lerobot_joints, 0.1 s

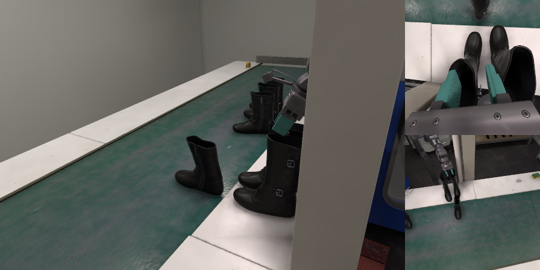R joints 8 36 78 1 -62 3, 645 -82 268, 47 -5 -88, -19 -98 -4, 42. Torso joints 779. Base. Camera 749 682 596, 14 -90 -42, -99 -12 -6
{"j1.pos": 8.1, "j2.pos": 36.1, "j3.pos": 78.4, "j4.pos": 0.8, "j5.pos": -62.0, "j6.pos": 3.4, "grip.pos": 45, "t1.pos": 779.4, "forward.pos": 0.0, "left.pos": 0.0, "turn_left.pos": 0.0}

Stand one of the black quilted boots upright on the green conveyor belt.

{"j1.pos": 8.1, "j2.pos": 36.1, "j3.pos": 78.4, "j4.pos": 0.8, "j5.pos": -61.9, "j6.pos": 3.4, "grip.pos": 45, "t1.pos": 776.5, "forward.pos": 0.0, "left.pos": 0.0, "turn_left.pos": 0.0}
